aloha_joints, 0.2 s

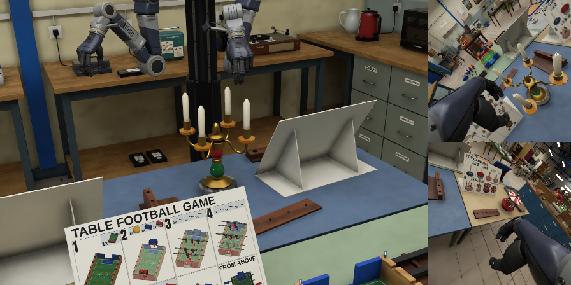R joints 34 5 20 134 14 -104 -18, 302 -401 367, 0 0 -100, 88 -47 0, 44, tips 15 17 124, 24 76 125, 6 76 125, -10 41 66, -21 39 60. L joints -43 21 29 116 -24 -97 11, 462 131 365, 1 0 -100, -98 -18 -1, 38, tips 15 -20 124, 24 -73 125, 7 -74 125, -10 -42 64, -21 -39 59. Torso joints 836. Base. Camera 2085 65 811, -92 -1 -39, 0 100 -3
[-0.749, 0.363, 0.512, 2.031, -0.411, -1.692, 0.199, 0.40, 0.015, -0.020, 0.124, 0.024, -0.073, 0.125, 0.007, -0.074, 0.125, -0.010, -0.042, 0.064, -0.021, -0.039, 0.059, 0.587, 0.084, 0.352, 2.344, 0.250, -1.820, -0.318, 0.45, 0.015, 0.017, 0.124, 0.024, 0.076, 0.125, 0.006, 0.076, 0.125, -0.010, 0.041, 0.066, -0.021, 0.039, 0.060, 0.836, 0.000, 0.000, 0.000]

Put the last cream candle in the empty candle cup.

[-0.687, 0.306, 0.558, 2.158, -0.368, -1.761, 0.134, 0.40, 0.015, -0.020, 0.124, 0.024, -0.073, 0.125, 0.007, -0.074, 0.125, -0.010, -0.041, 0.065, -0.021, -0.039, 0.059, 0.588, 0.084, 0.352, 2.344, 0.250, -1.820, -0.318, 0.45, 0.014, 0.018, 0.125, 0.024, 0.076, 0.125, 0.006, 0.076, 0.125, -0.010, 0.041, 0.066, -0.021, 0.039, 0.060, 0.836, 0.000, 0.000, 0.000]
